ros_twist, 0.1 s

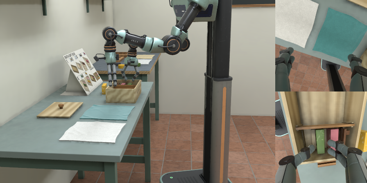R 394 -244 107, 12 -4 -99, 95 -30 12, 30, tips 0 -23 146, 12 23 147, -12 23 147. L 553 240 203, 0 0 -100, 0 -100 0, 126, tips 0 75 145, 12 -74 147, -12 -74 147. Base. Camera 689 1936 563, -15 -96 -24, -99 16 -2

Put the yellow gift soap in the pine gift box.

right_twist: {linear: {x: 0.055, y: -0.019, z: 0.094}, angular: {x: 0.03, y: 0.08, z: 0.04}}
right_gripper: {position: 0.034}
right_thumb: {thumb_x: 0.000, thumb_y: -0.013, thumb_z: 0.000}
right_index: {index_x: 0.000, index_y: 0.000, index_z: 0.000}
right_middle: {middle_x: 0.000, middle_y: 0.000, middle_z: 0.000}
left_twist: {linear: {x: 0.000, y: 0.000, z: 0.000}, angular: {x: 0.00, y: 0.00, z: 0.00}}
left_gripper: {position: 0.126}
left_thumb: {thumb_x: 0.000, thumb_y: 0.000, thumb_z: 0.000}
left_index: {index_x: 0.000, index_y: 0.000, index_z: 0.000}
left_middle: {middle_x: 0.000, middle_y: 0.000, middle_z: 0.000}
cmd_vel: {linear: {x: 0.000, y: 0.000}, angular: {z: 0.00}}
